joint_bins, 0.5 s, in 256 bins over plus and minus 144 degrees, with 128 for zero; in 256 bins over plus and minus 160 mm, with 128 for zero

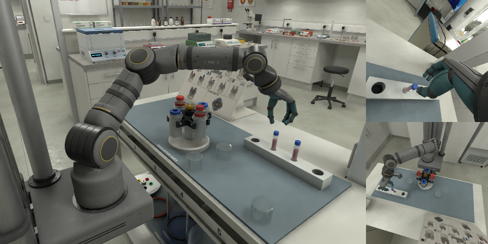R joints -31 50 -82 80 61 55 -20, 581 -172 146, 0 0 -100, 87 -50 0, 27, tips 13 19 104, 18 59 105, 4 60 105. Torso joints 501. Base. Camera -66 -589 462, 51 75 -42, 83 -56 1

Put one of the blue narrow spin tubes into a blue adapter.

127 128 129 131 129 125 126 86 128 128 128 128 128 128 128 128 128 128 128 128 128
